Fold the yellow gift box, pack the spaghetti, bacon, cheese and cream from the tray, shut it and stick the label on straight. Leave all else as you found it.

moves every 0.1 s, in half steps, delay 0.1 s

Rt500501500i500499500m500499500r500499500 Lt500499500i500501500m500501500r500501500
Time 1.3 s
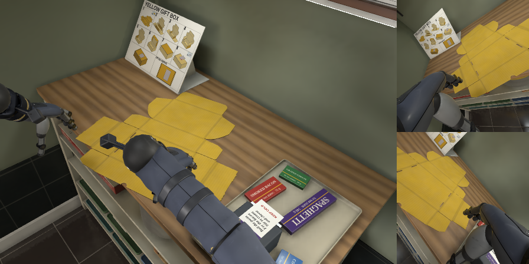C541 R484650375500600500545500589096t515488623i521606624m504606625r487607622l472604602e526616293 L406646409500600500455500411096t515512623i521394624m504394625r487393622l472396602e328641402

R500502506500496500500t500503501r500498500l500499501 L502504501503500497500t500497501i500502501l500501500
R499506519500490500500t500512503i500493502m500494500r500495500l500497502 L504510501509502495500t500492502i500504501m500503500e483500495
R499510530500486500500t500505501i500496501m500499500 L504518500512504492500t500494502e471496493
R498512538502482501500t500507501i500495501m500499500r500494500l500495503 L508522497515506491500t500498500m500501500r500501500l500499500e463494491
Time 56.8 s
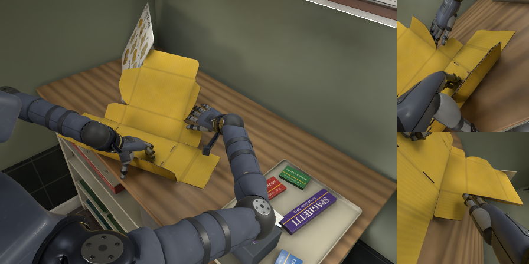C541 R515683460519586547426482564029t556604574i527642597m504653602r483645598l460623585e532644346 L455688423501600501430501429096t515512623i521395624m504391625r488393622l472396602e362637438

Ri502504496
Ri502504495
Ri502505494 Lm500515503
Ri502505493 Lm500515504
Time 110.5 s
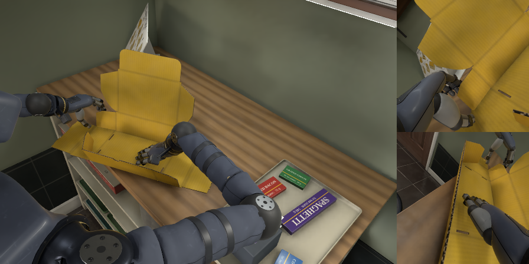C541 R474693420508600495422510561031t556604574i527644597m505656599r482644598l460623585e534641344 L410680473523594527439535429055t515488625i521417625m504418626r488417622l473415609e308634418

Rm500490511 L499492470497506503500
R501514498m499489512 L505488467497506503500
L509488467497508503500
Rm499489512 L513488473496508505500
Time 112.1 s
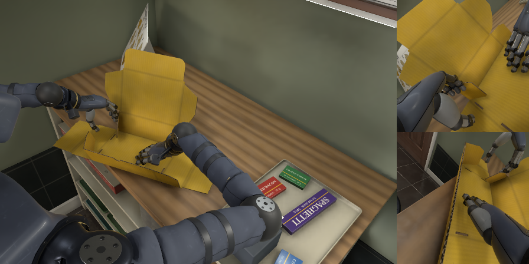C541 R474692420507600496422508562030t556604574i527644597m503653602r482644598l460623585e534641343 L424673459514598513424519438054t515488625i522420625m504417626r488417622l473415609e319631426

L519504507
L515506506499502502500i500498500
Rm503491510 L510506506
L507504505i499498500
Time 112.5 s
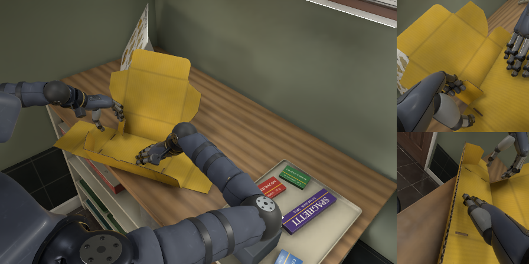C541 R474692420507600496422509562030t556604574i527644597m504653602r482644598l460623585e534641343 L428674460513598511423517439055t515488625i522419625m504417626r488417622l473415609e323631428

hold
hold
Rm502489511
hold
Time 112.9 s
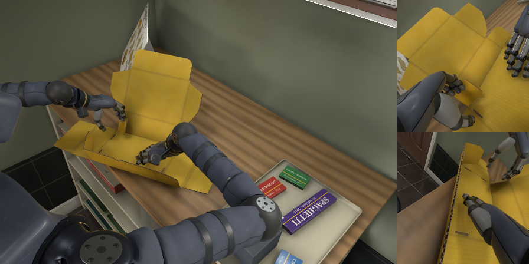C541 R474692420507600496422509562030t556604574i527644597m504654602r482644598l460623585e534641343 L429674461513599511423517439056t515488625i521417625m504417626r488417622l473415609e324632429

hold
Rm502490510
hold
Rm502490509 L500504504i501500500
hold
Rm503491508
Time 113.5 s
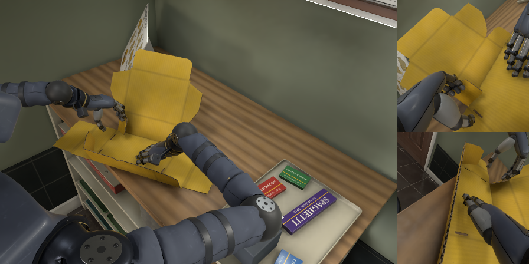C541 R474692420507600496422508562030t556604574i527644597m504653602r482644598l460623585e534641343 L429675461513598511423517439056t515488625i521417625m504417626r488417622l473415609e324632429

L501502503
hold
Rm503490510
L495500502i500500501
L487498501501498498500
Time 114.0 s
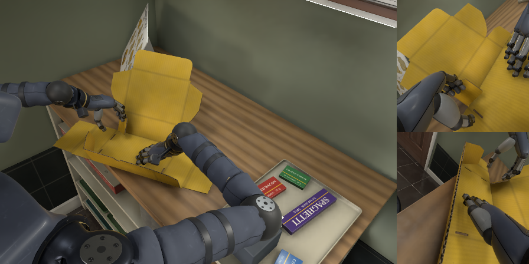C541 R474692420508600495422509562030t556604574i527644597m504653601r482644598l460623585e534641343 L429675461513598511423517439056t515488625i521418625m504417626r488417622l473415609e324632429

Rm502489511 L478494500i499501500
L471492501501496498500
L469490503501496496500
L464488503i500499500
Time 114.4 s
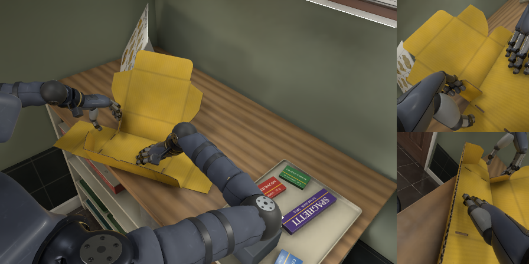C541 R474692420508600495422509562030t556604574i527644597m504653601r482644598l460623585e534641343 L425673461514598512424519438055t515488625i521419626m504417626r488417622l473415609e319631427

Rm502489512 L462484502503500499500
L464480503503502497500t500502500i500497500m500499500r500498500l499498500
Rm502490511 L462478504501506496500m500498500
L459478505501508498500t500502500
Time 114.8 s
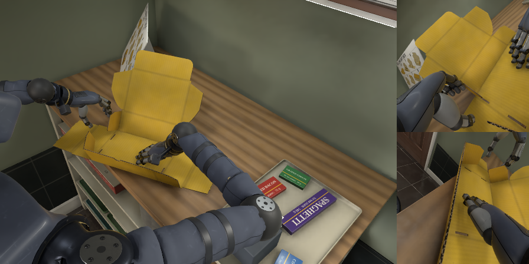C541 R474692420507600496422509562030t556604574i527644597m504653602r482644598l460623585e534641343 L417670461516598514425522438056t515488625i521418626m504417626r488417622l473415609e312629422

Rm503491510 L459480505501512498500t500503500i500498500m500497500r500498500l500498500
Rm502490510 L457486504501512498500m500498500
Rm502488511 L451494504501514498500t500505500i500495500m500496500r500495500l501498500
Rm502486513 L446500500500518500500t500503500i500497500m500498500r500497500
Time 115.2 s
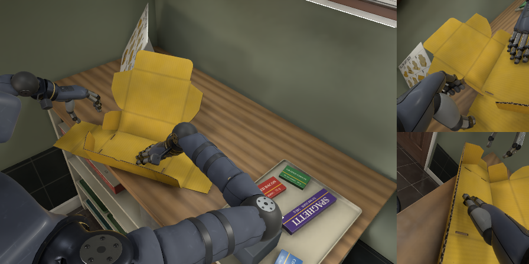C541 R474692420507600496422508562030t556604574i527644597m504654602r482644598l460623585e534641343 L408665462519597514421524444062t515491625i521415626m504414625r488414622l472412609e304627415

Rm502490510 L440506499498522499500t500508500i500492500m500493500r500493500l500496499
L434510499498526499500t500503500i500497500m500497500r500497500l500498500
R501516496m502491509 L429514499499528502500t500510500i500491500m500490500r500490500l499491497
L428516497499528502500t500503500i500497500m500496500r500496500l500496498
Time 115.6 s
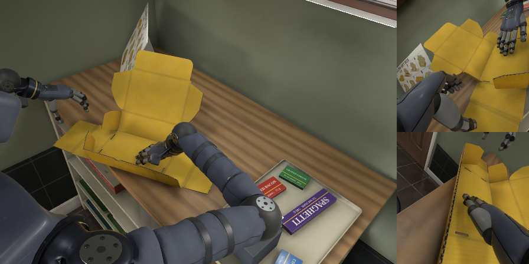C541 R474692420507600496422508562030t556604574i527644597m504653602r482644598l460623585e534641343 L395666461521597511413524457074t515498625i521408626m504409626r488408622l473408608e295625405

L432516497500528500500t500510499i500494500m500489500r500490500l500493497
L437512496500528500500t500504500i500496500m500496500r500496499
L448512496498526499500t500509498i500493499m500491500r500492499l500493497
L458512496498520499500i500493498r500495500l499493496
